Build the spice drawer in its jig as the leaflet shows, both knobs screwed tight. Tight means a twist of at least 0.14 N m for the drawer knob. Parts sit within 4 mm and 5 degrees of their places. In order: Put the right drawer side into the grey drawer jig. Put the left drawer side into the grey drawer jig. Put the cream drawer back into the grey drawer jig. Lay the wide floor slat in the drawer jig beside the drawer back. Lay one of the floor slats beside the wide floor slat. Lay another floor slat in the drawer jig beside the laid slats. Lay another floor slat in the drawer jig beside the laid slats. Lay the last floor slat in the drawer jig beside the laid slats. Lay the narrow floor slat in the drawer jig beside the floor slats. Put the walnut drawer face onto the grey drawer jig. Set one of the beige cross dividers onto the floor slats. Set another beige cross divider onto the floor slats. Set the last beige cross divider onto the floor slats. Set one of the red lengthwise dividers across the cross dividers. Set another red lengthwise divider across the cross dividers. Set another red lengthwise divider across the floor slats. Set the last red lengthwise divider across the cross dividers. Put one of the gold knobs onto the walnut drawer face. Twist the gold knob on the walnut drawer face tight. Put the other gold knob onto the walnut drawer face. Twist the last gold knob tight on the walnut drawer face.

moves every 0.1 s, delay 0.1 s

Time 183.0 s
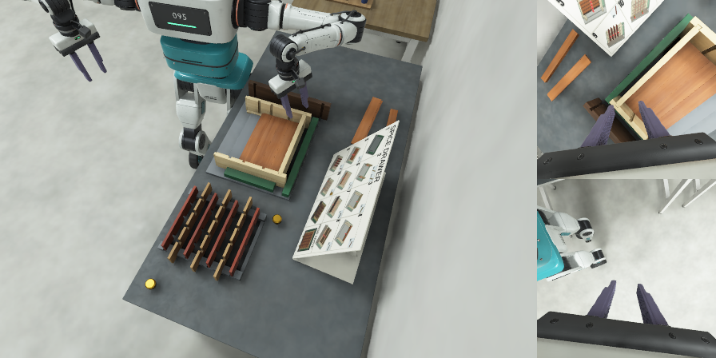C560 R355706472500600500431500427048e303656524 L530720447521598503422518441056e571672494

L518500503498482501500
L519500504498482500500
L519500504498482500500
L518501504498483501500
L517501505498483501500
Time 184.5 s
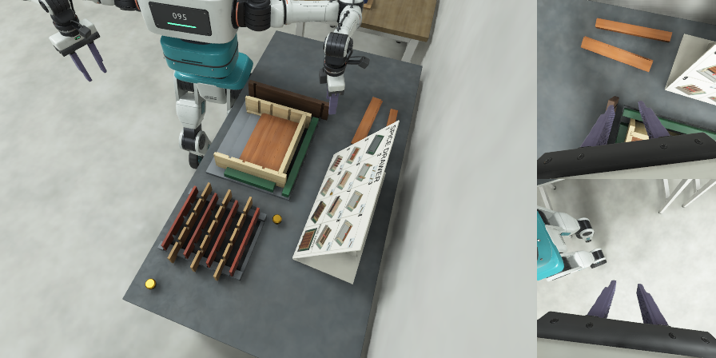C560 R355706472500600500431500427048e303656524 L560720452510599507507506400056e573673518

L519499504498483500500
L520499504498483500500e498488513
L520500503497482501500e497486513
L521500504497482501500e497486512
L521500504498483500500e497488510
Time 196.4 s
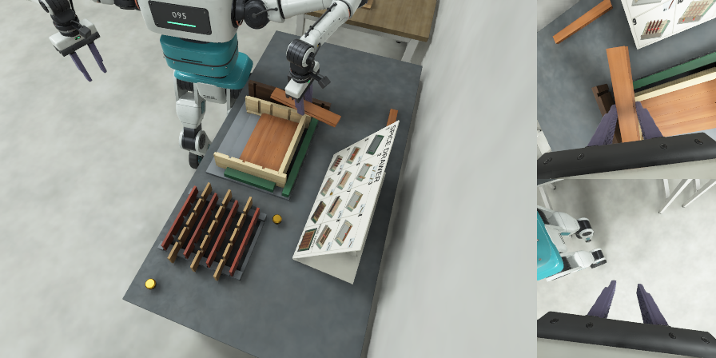C560 R355706472500600500431500427048e303656524 L533719448515598515442521421042e568647497

L478499496503518501500
L478498496502518501500
L478499496502518501500
L478499495502517501500
L478499495502517501500
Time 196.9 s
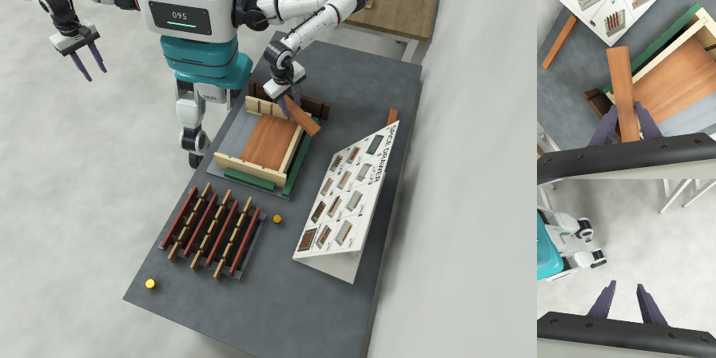C560 R355706472500600500431500427048e303656524 L522719447520597514421525445042e563642488

L477500495503518501500
L477501495503518501500e482486480
L476500495502518501500e484492481
L476500495502518501500
L475500495503518501500
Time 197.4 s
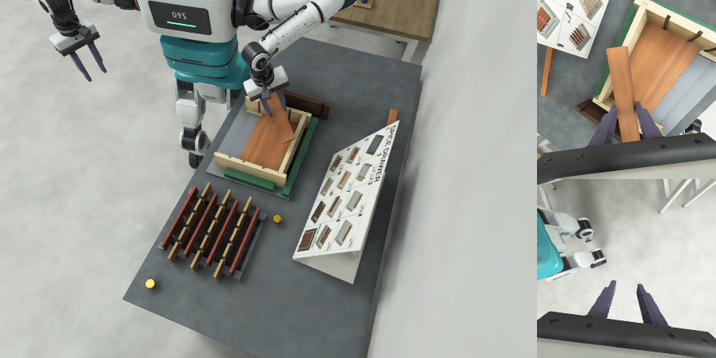C560 R355706472500600500431500427048e303656524 L510719444524596512407526476042e553633477

L474499494503518501500
L471499493502518501500
L470499493502517501500
L471499494503516501500e478499480
L472499494503515501500e484508479
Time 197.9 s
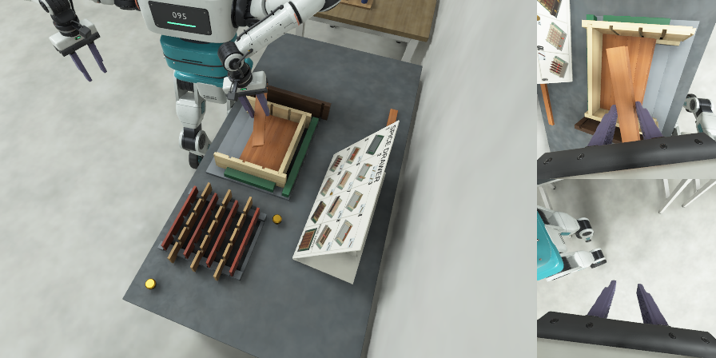C560 R355706472500600500431500427048e303656524 L495718441527596508404526510042e539626467

L475500494502514501500e486511480
L479503495501511501500e487509483
L485510496501507501500
L491515498500504501500
L496513499500502500500
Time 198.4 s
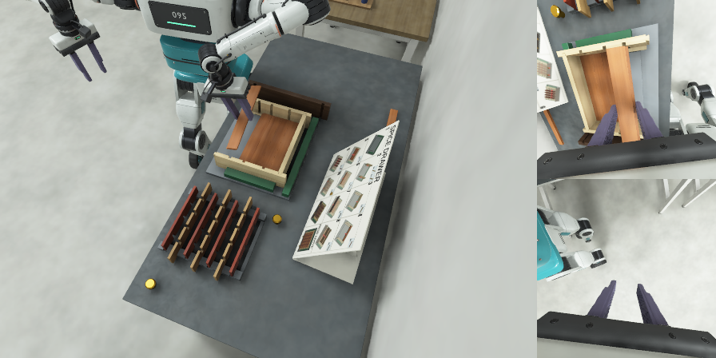C560 R355706472500600500431500427048e303656524 L482720439528596505409524532042e531630457

L499508500
L500504501
hold
hold
hold
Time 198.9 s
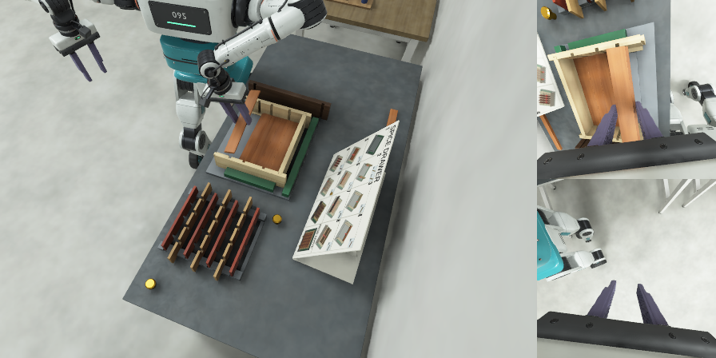C560 R355706472500600500431500427048e303656524 L481724439528596505409524534042e530631455

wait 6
L500500499
hold
L500501499
L500503499
L500504499
L500505500499500500500
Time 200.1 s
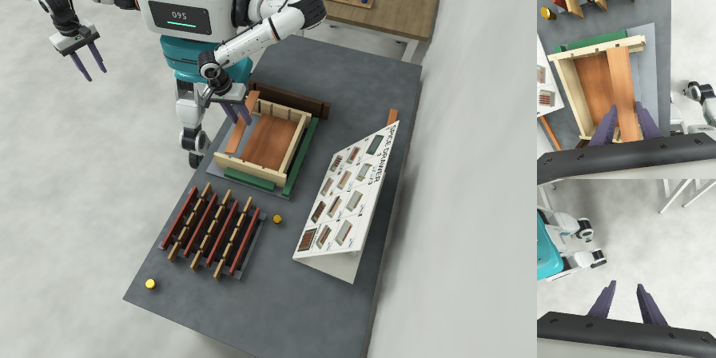C560 R355706472500600500431500427048e303656524 L481725438528596505409524534042e529631455

L500505500
L500506500
L500506500
L500506500
L500505501
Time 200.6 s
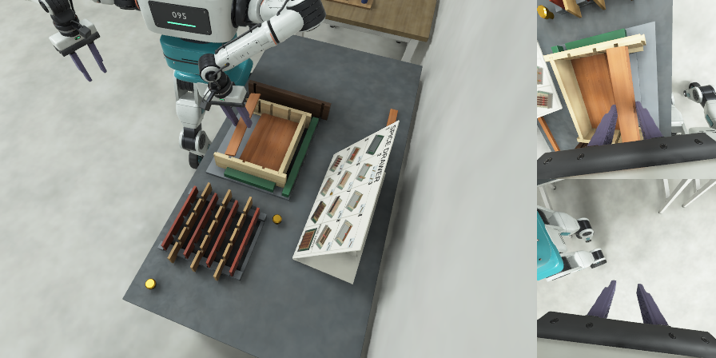C560 R355706472500600500431500427048e303656524 L481728438528596504409525534042e529632454

L500505501
L500505500
L500506500e501506497
L500506500
L500505500
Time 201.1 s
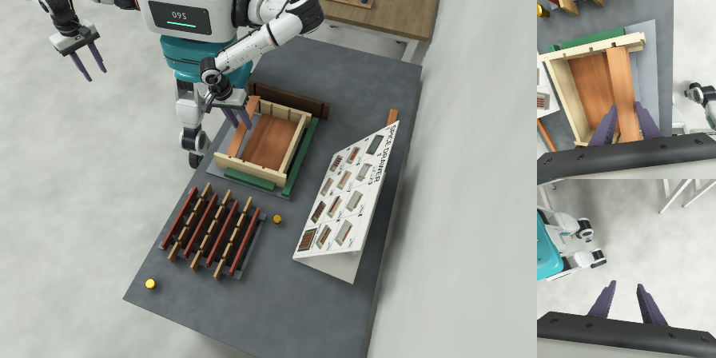C560 R355706472500600500431500427048e303656524 L481731438528596504409525534042e528633453

L500505499
L500506499
L500506500
L500505501
L499505500
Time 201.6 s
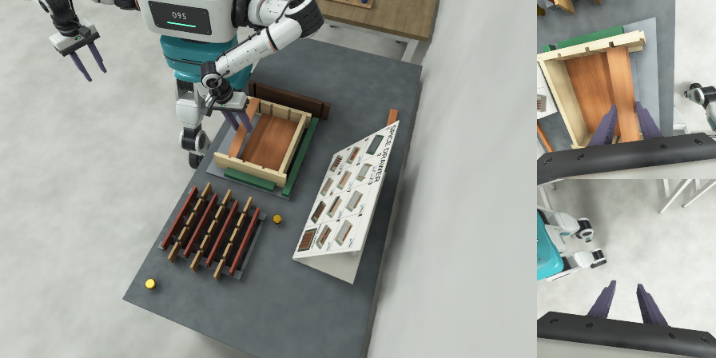C560 R355706472500600500431500427048e303656524 L481734438528596504409525534042e528635451

L499506499
L500506499
L500506500499500501500
L499506500498501501500
L500505500497501501500
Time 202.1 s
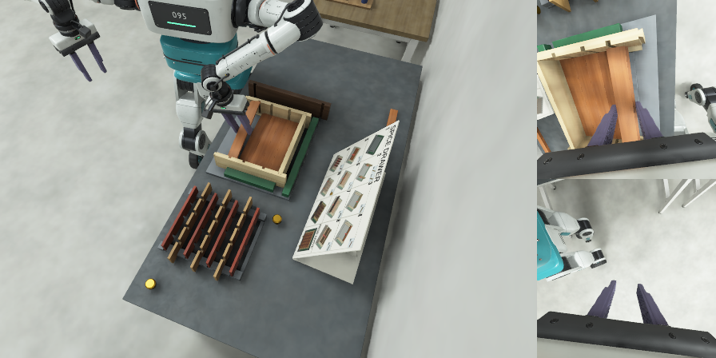C560 R355706472500600500431500427048e303656524 L481737438527596504409525534042e527636450

L500505499497501501500
L500505499497501501500
L500506499497501501500
L500506500497501501500
L500506500497501502500
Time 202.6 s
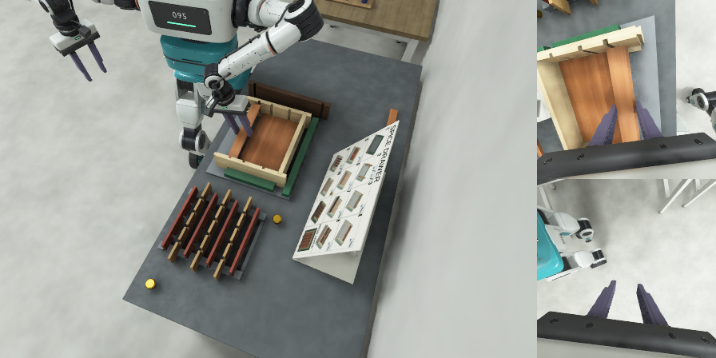C560 R355706472500600500431500427048e303656524 L481740438526597498409525534042e528636451

L500505500497501502500
L500504500497501501500
L500504500
L499505500499500500500
L500505500
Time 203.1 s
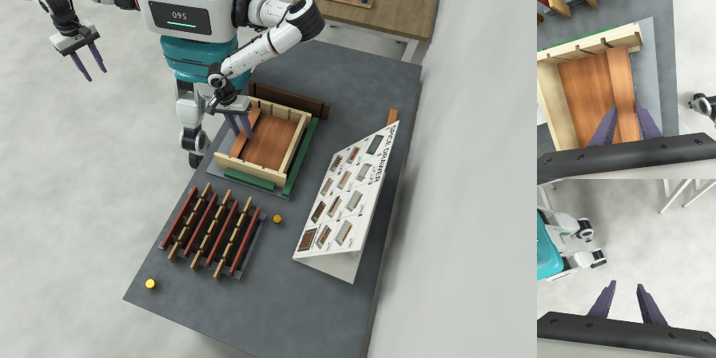C560 R355706472500600500431500427048e303656524 L481743438523597492409525534042e529637451

L500504500
hold
L500501500
L500501500
L500502500
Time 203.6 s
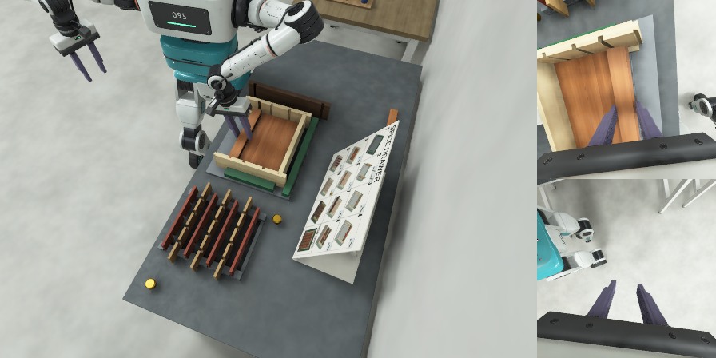C560 R355706472500600500431500427048e303656524 L481745438523597491409525534042e528638450

hold
L500501500
L500502500
hold
L500503500
hold
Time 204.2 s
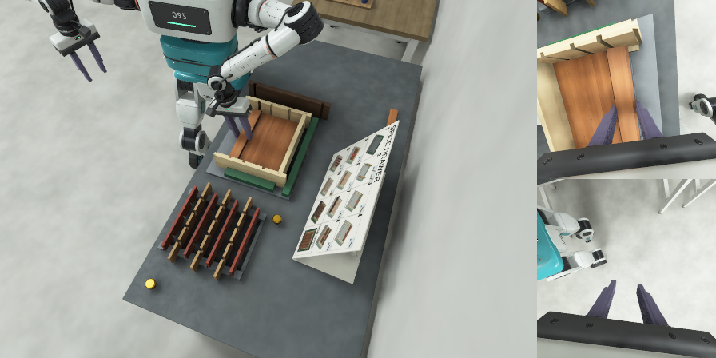C560 R355706472500600500431500427048e303656524 L481745438523597491409525534042e528638450

L500500500
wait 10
L500500500500500500514
L500500500500500500506
hold
hold
hold
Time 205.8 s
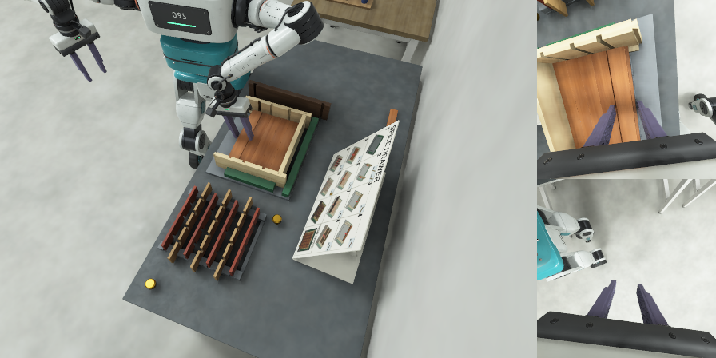C560 R355706472500600500431500427048e303656524 L481745438523597491409525534056e528638450

hold
hold
L501500500
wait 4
L501500500
L502500500
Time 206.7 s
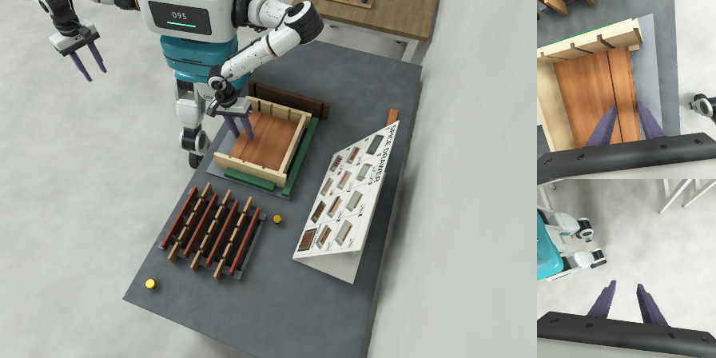C560 R355706472500600500431500427048e303656524 L481745438523597491409525534048e528638450

L502500499
hold
L501499499
hold
L502500500
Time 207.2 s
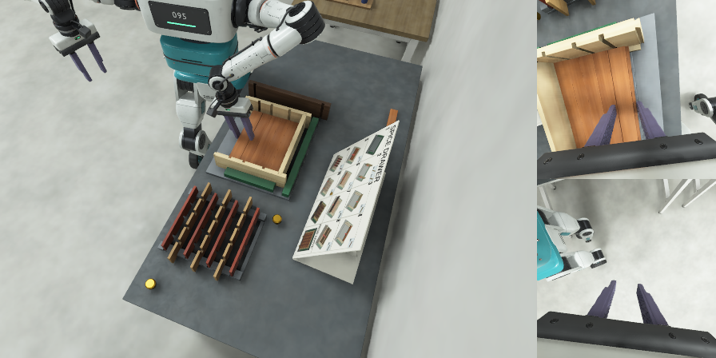C560 R355706472500600500431500427048e303656524 L482745438523597491409525534048e529638450

hold
L502501499
L502500499
L500500500500500500500
hold
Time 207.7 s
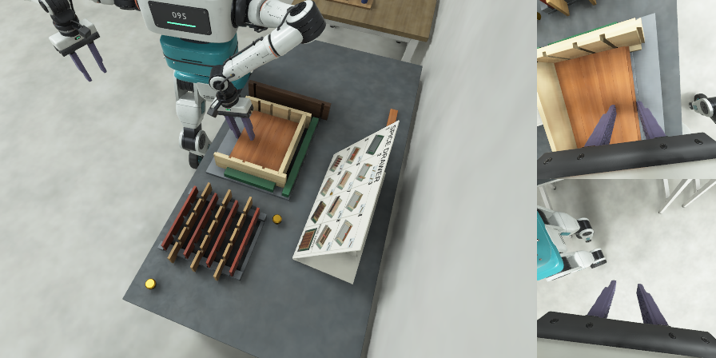C560 R355706472500600500431500427048e303656524 L482745438523597492409524534048e529638451

hold
hold
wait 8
L498494500
L497486501500500500503
L497475501
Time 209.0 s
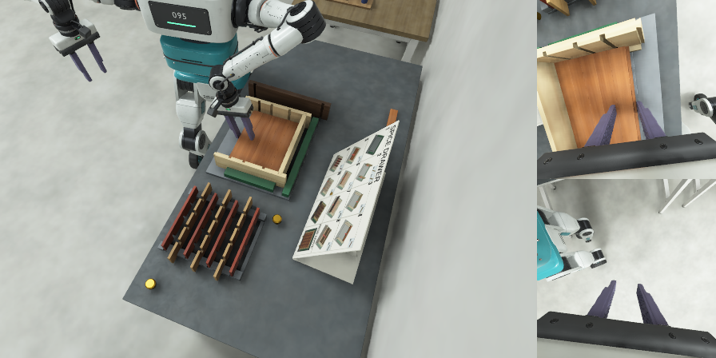C560 R355706472500600500431500427048e303656524 L482744438523597492409524534048e529637451

L499465501500500500495
L504458501
L510457503
L524467506501500501500e537502528
L538481510502500503500
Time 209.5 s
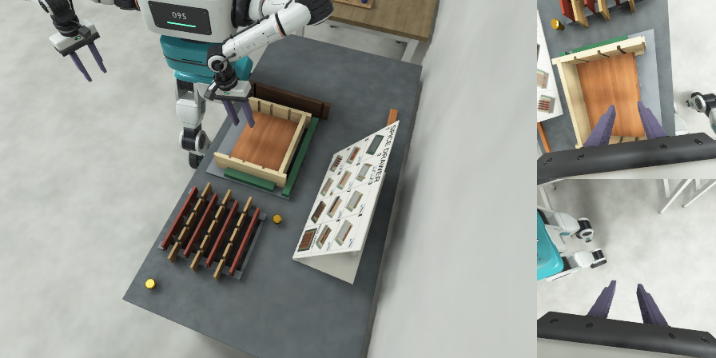C560 R355706472500600500431500427048e303656524 L483725439523597491409524534051e536630460

L546493512502499503500
L548498512501499503500
L547500512501500502500
L544501512502500502500
L535502509502499501500
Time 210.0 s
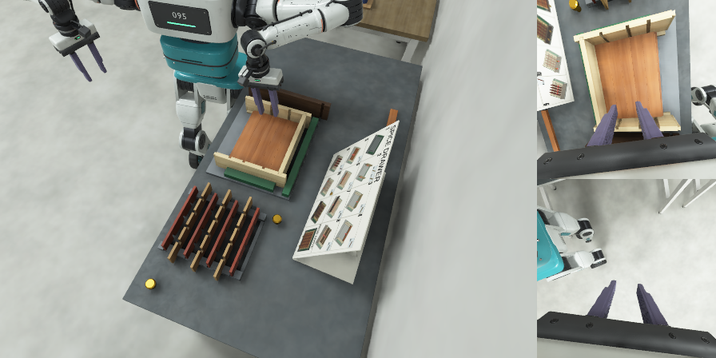C560 R355706472500600500431500427048e303656525 L506720445515599493408517534043e564650482

L526502507501499500500
L522501506501500500500
L520500505501500500500e502532512
L520501505501499500500e503516517
L521501506501499500500e504507522
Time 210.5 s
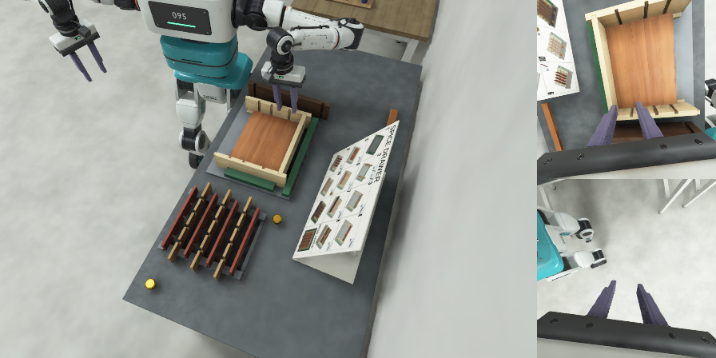C560 R355706472500600500431500427048e303656525 L521720449511599495407512534043e570679493

L522501506501500500500e504505524
L522501506501500501500e503504524
L525500506e503504526
L534500508501500502500e502505533
L544500510501499503500e500506539
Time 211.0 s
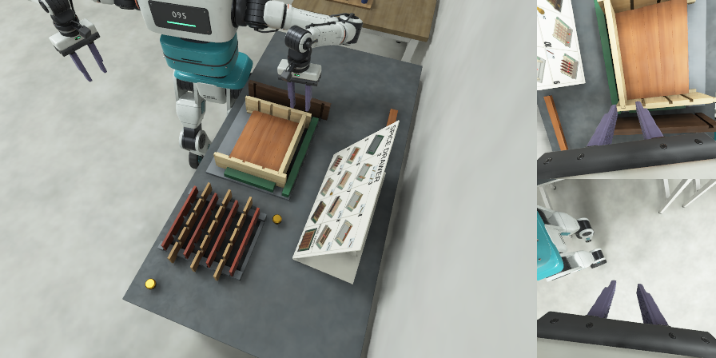C560 R355706472500600500431500427048e303656525 L533720452509600497407510534043e572683506

L547500511501499503500e498505537
L547500511501500503500e496504531
L547500511501500502500e496501525
L547501510502500502500
L547502505501500502500
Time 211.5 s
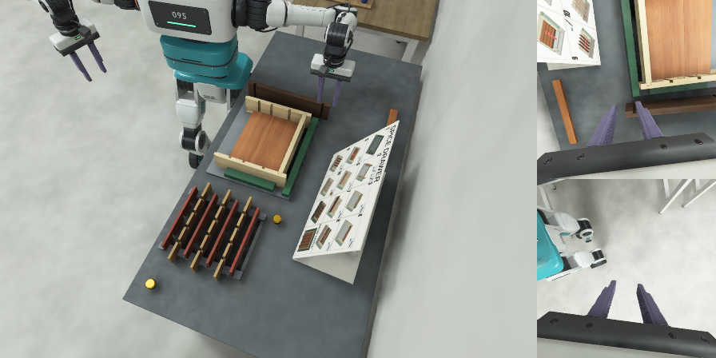C560 R355706472500600500431500427048e303656524 L557720458502600499406502534043e571685525

L546504500501500502500
L547506495
L547508490e502503486
L546510485e501508479
L546512483
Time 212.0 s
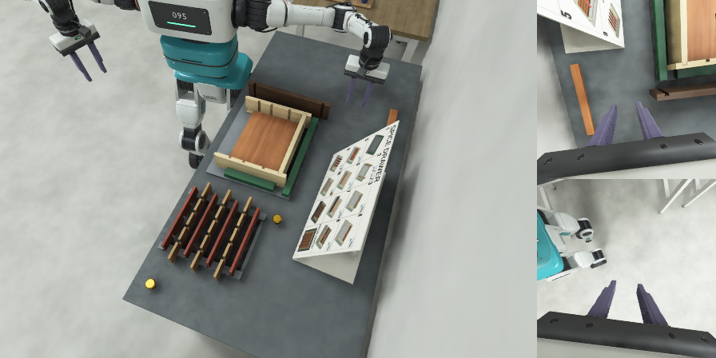C560 R355706472500600500431500427048e303656525 L583722458498600501406498534043e571686524

L545512482e502498475
L543512483
L540513483e502494474
L535516485
L527519488
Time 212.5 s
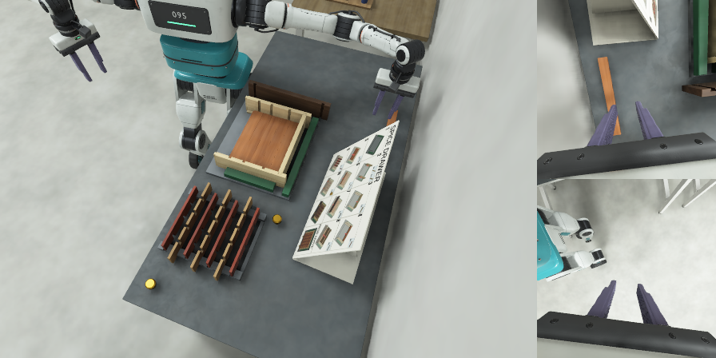C560 R355706472500600500431500427048e303656525 L607729450498600501406497534043e572684511

L519521491
L512521494
L507518495
L503514497
L501509498
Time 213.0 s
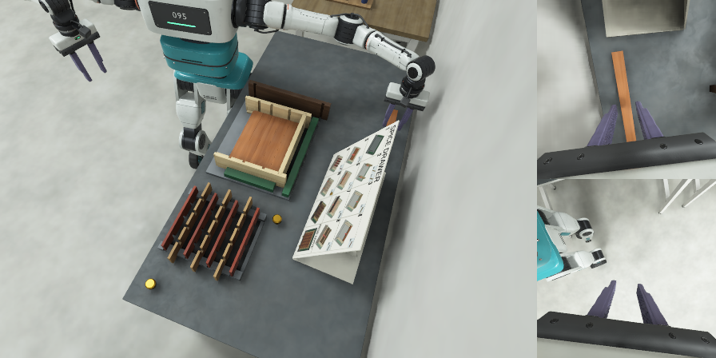C560 R355706472500600500431500427048e303656524 L616740446499600501406499534043e572682505

L500505499
hold
hold
hold
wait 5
L501506500
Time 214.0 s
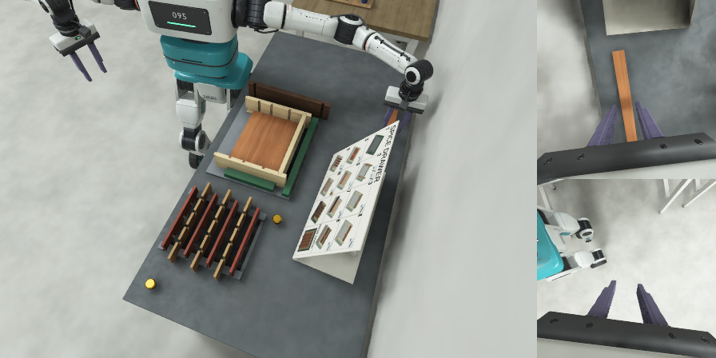C560 R355706472500600500431500427048e303656524 L616742446499600501406499534043e572683505

L501512500
L500514500
L500513499
L500511499
L500507500
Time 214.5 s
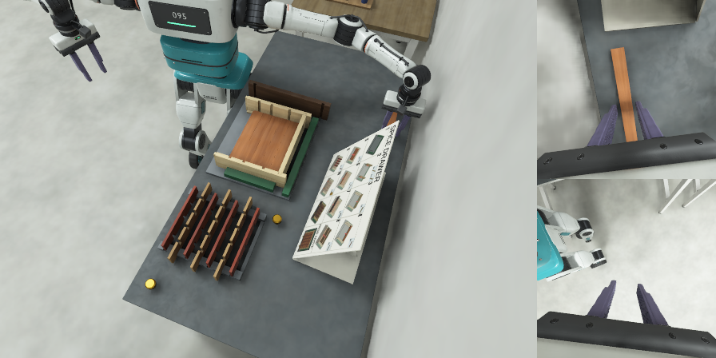C560 R355706472500600500431500427048e303656524 L617748446499600501406499534043e572683505

L500504500e499505499
hold
hold
hold
hold
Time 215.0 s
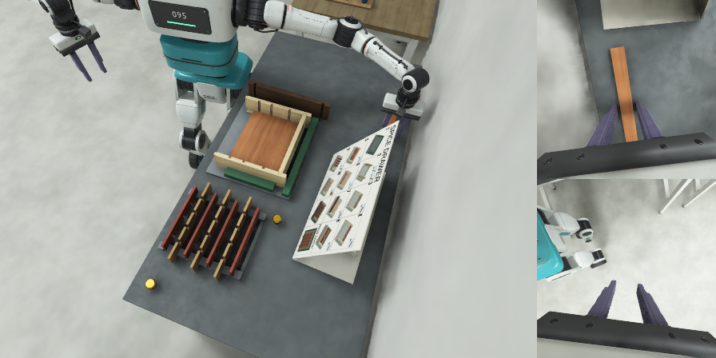C560 R355706472500600500431500427048e303655525 L617750446499600501406499534043e571685504

hold
L500501500
L500502500
L500502500
L500502500
L500502500
L500502500
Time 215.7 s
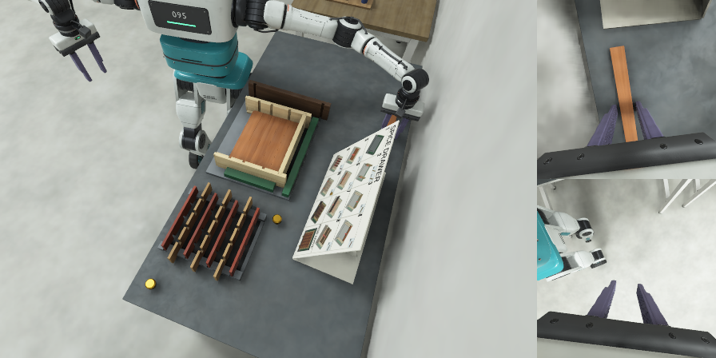C560 R355706472500600500431500427048e303655525 L617751446499600501406499534043e571685505

hold
L500502500
hold
L500500500
hold
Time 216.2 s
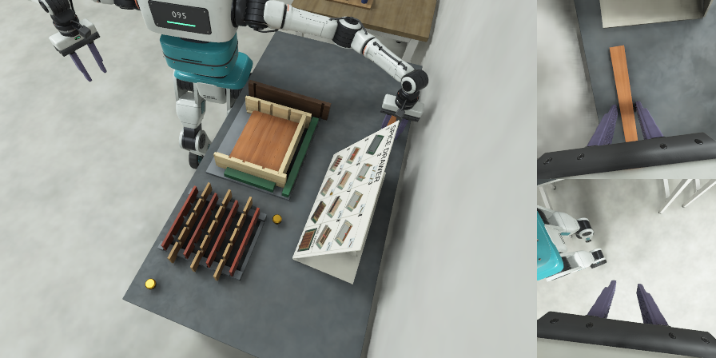C560 R355706472500600500431500427048e303655525 L617751446499600501406499534043e571685504

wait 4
L500500500500500500460
L500500500500500501460
L500500500500500501460
hold
L500500500500500499464
hold
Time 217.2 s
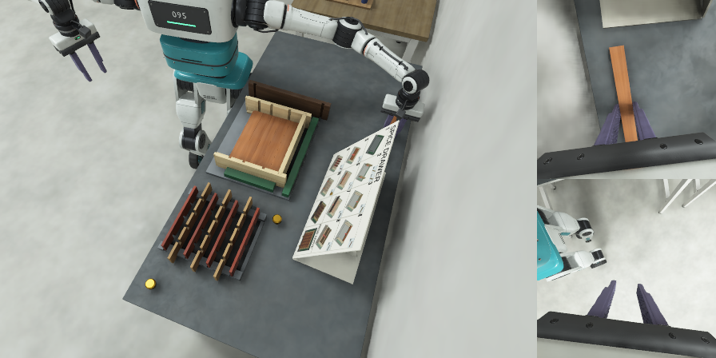C560 R355706472500600500431500427048e303655525 L617751446498600501406498534028e571685504

hold
hold
L500493500
L499485501
L494475504
